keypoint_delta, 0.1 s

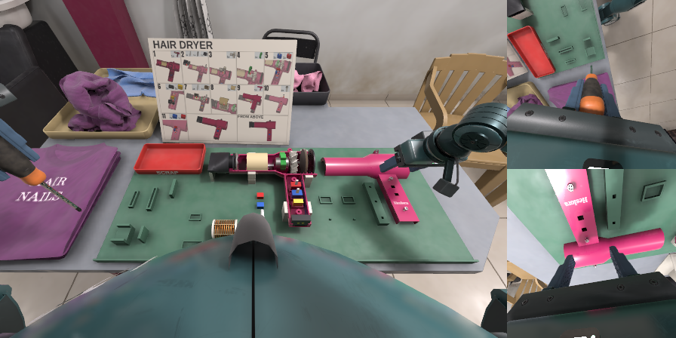R 368 420 339, 0 93 37, -100 1 -2, 65. L -332 223 190, 0 100 1, -50 1 -86, 29. Base. Head 0 52. Camera 507, 0 78 62, 100 0 0

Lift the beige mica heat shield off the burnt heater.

R478481510500502499492505479 L500500500514499525485500475
